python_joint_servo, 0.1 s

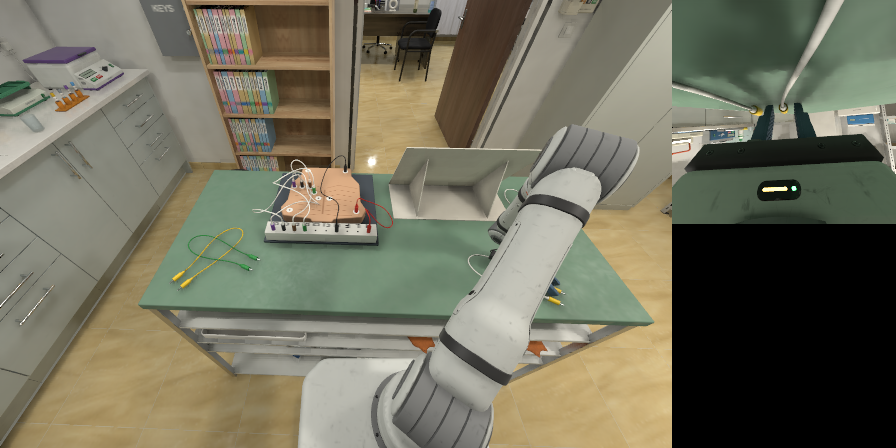R joints 38 49 106 -77 57 -30, 369 -470 15, -45 -68 -58, 84 -55 0, 28. Torso joints 541. Base. Head 0 48. Camera 2 150 690, 67 0 -74, 0 -100 0
arm.servo_j([0.660, 0.858, 1.848, -1.347, 0.988, -0.525])
arm.gripper.move(0.028)
torso.move(0.541)
base.move(0.000, 0.000, 0.000)
head.move(-0.001, 0.838)

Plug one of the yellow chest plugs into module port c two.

arm.servo_j([0.659, 0.858, 1.850, -1.347, 0.988, -0.525])
arm.gripper.move(0.000)
